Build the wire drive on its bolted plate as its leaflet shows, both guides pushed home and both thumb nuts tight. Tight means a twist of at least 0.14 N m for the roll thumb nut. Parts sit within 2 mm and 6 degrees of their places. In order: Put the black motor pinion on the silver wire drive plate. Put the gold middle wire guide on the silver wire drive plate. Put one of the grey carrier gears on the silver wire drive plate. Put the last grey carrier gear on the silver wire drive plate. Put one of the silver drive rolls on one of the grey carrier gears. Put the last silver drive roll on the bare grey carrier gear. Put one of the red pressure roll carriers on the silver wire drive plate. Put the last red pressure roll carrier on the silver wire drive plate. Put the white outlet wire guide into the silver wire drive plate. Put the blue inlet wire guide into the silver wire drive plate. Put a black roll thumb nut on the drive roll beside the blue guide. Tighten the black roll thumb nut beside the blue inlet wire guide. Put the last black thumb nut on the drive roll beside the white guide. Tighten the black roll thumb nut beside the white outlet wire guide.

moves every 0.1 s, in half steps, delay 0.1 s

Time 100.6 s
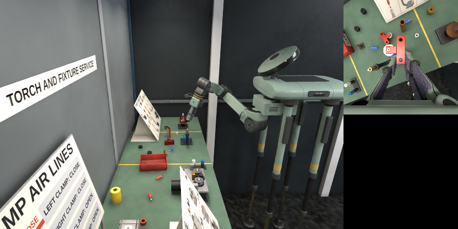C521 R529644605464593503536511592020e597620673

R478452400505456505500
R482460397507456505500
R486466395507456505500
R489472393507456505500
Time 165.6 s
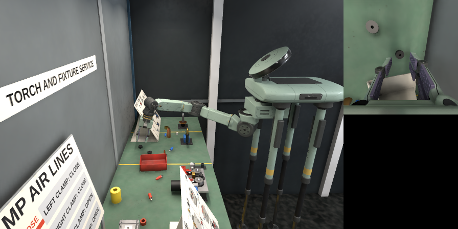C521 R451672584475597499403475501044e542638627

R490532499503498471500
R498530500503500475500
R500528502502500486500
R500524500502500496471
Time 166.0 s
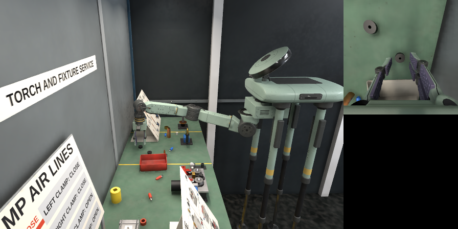C521 R449678583498600499400498500044e535638607

R500516502
R500508500
R500504498500500500500
hold
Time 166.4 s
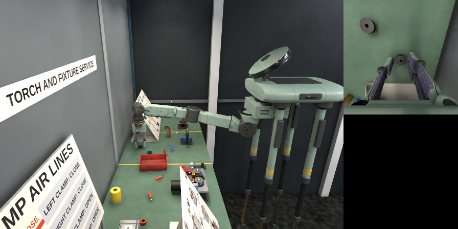C521 R449682583500600500400500500033e535640606

R500500500
hold
hold
R500498500
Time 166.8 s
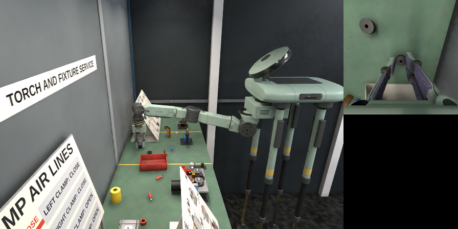C521 R449682583500600500400500500025e535640606

R500486500
R500474500
R500470500
R500474500
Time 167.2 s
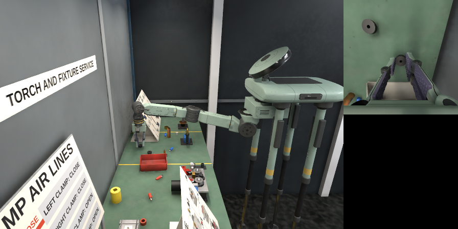C521 R449679583500600500400500500025e535638605

R500486500
R500496500
hold
hold
R513486488501488506500
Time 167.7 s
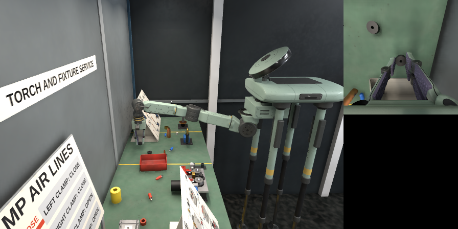C521 R449676583500600500400500500025e535636603

R529472472499476512500
R546464460500466518500
R558460447501456522500
R569458436501450524500e527496573
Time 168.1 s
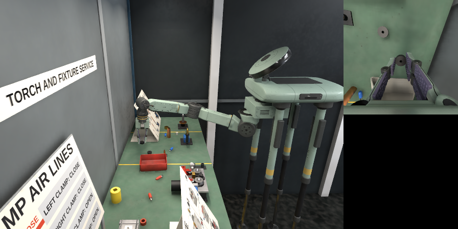C521 R454671578491600500402491484025e538635616

R574456431503448522500
R576458427504446520500
R574458427504446518500
R574458425506446515500
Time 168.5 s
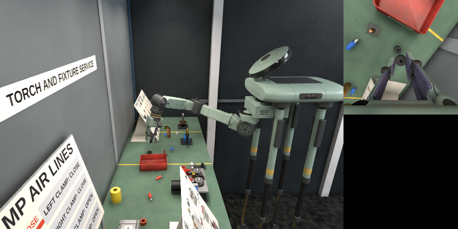C521 R470662564474597496417476449025e544633628

R574460425508446515500
R573460421508446513500
R571460419507448511500
R567464418509448509500
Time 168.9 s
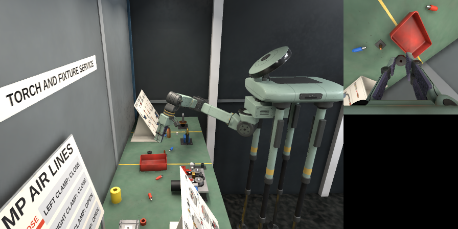C521 R486653547465593489448472420025e545629629

R568464413509446509500
R564466414511448505500e486484447
R562470414512450501500e482486436
R560474410512448499500
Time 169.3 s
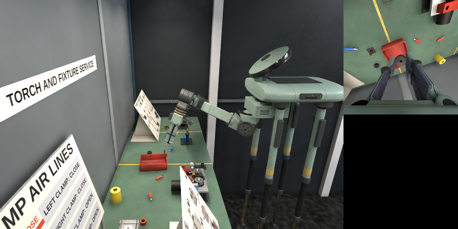C521 R500645529465592483484476404025e543624620

R558476409512448499500
R557480405514448498500
R553488405514448498500
R551494401516448496500
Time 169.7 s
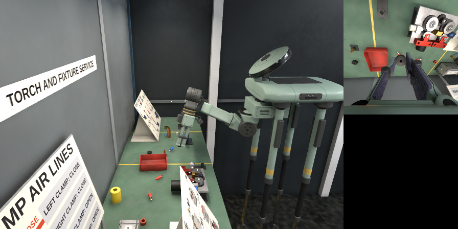C521 R513640509474594480522486403025e540620602

R549500402517448494500
R546508398519448492500
R544518398519446490500
R539530407521448489500
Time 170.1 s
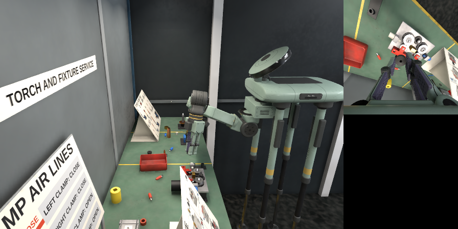C521 R523640487486598485558496419025e540618578

R533540420519452490500
R522544443515462490500
R512546468511470493500
R505540487507482495500
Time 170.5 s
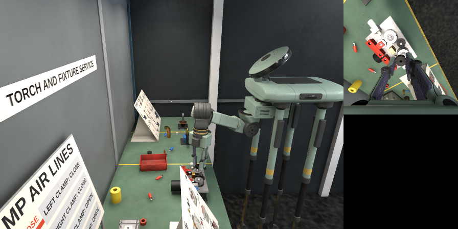C521 R530648470498600497583500444025e546621554

R500530496
R500518500
hold
hold
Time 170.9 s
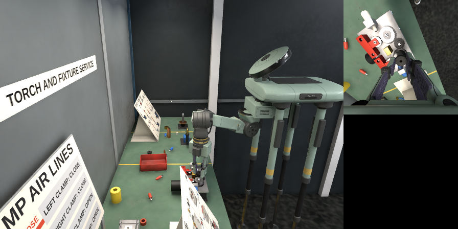C521 R531655468501600500587500450025e546625551

hold
hold
R496502496
R493506493
R495506495
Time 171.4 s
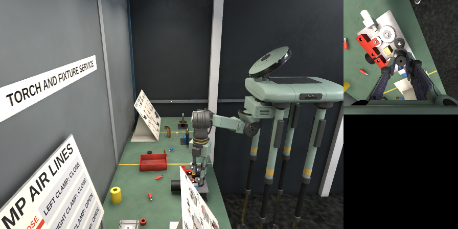C521 R531655468501600500587500450025e546625551

hold
hold
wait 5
R502502500
R502506500
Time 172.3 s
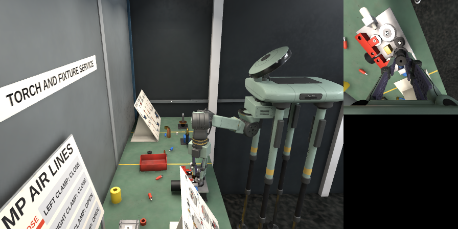C521 R530656467501600500587500450025e546625551

R500510500
R500512500
R500512500
R500508500
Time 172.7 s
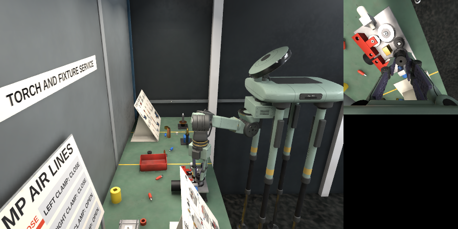C521 R530658467501600500587500450025e546626551

R500504500
hold
hold
R500504500500544500500
R500504500500590500500
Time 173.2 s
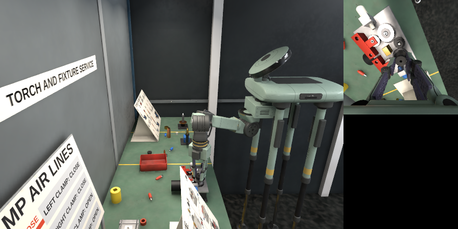C521 R530658467500600500585500447025e545626551

R500504500500606500500
R500504500500610500500
R500504498500610500500
R500504498500606500500
